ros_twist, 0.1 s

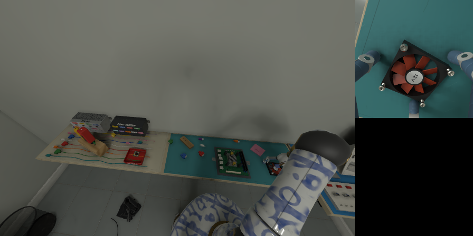R 538 -241 16, 0 0 -100, 95 30 0, 112, tips 0 -64 147, 56 32 147, -55 32 147. Base. Head 25 45. Camera 14 185 753, 64 30 -71, 42 -91 0

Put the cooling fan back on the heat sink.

twist: {linear: {x: 0.000, y: 0.000, z: 0.000}, angular: {x: 0.00, y: 0.00, z: 0.00}}
gripper: {position: 0.095}
thumb: {thumb_x: 0.000, thumb_y: 0.050, thumb_z: 0.000}
index: {index_x: -0.040, index_y: -0.030, index_z: 0.000}
middle: {middle_x: 0.050, middle_y: -0.030, middle_z: 0.000}
cmd_vel: {linear: {x: 0.000, y: 0.000}, angular: {z: 0.00}}
head: {pan: 0.00, tilt: 0.00}
